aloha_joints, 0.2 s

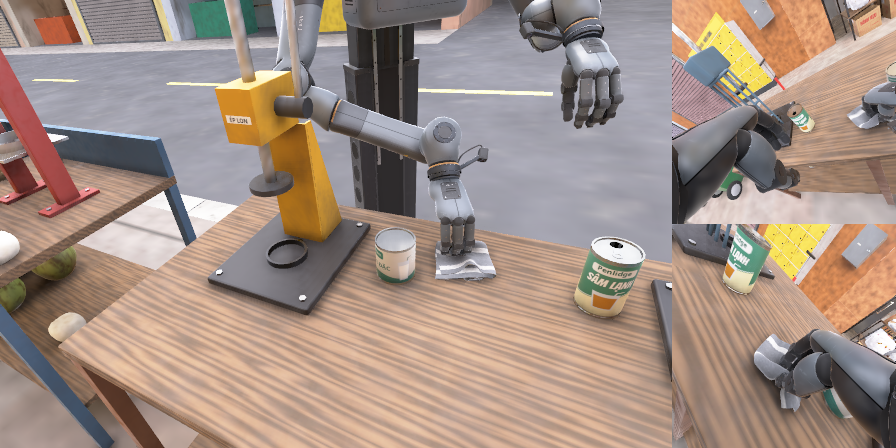R joints 18 30 -63 87 -14 -65 94, 523 -114 17, 8 -1 -100, 95 -31 8, 0, tips 17 45 123, 25 62 123, 6 56 125, -13 56 121. L joints 6 39 -32 128 15 -67 32, 508 130 234, 12 -5 -99, -93 33 -13, 40, tips 17 -18 124, 26 -75 125, 6 -75 125, -15 -75 121. Torso joints 706. Camera 1048 -492 502, -81 20 -55, 30 95 -10
[0.097, 0.676, -0.560, 2.235, 0.262, -1.171, 0.552, 0.42, 0.017, -0.018, 0.124, 0.026, -0.075, 0.125, 0.006, -0.075, 0.125, -0.015, -0.075, 0.121, 0.313, 0.516, -1.099, 1.511, -0.243, -1.134, 1.636, 0.00, 0.017, 0.045, 0.123, 0.025, 0.062, 0.123, 0.006, 0.056, 0.125, -0.013, 0.056, 0.121, 0.706]

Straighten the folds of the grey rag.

[0.100, 0.675, -0.561, 2.231, 0.263, -1.172, 0.552, 0.42, 0.017, -0.018, 0.124, 0.026, -0.075, 0.125, 0.006, -0.076, 0.125, -0.016, -0.076, 0.121, 0.313, 0.515, -1.100, 1.498, -0.239, -1.124, 1.637, 0.00, 0.022, 0.078, 0.104, 0.024, 0.051, 0.119, 0.006, 0.043, 0.119, -0.014, 0.056, 0.121, 0.706]
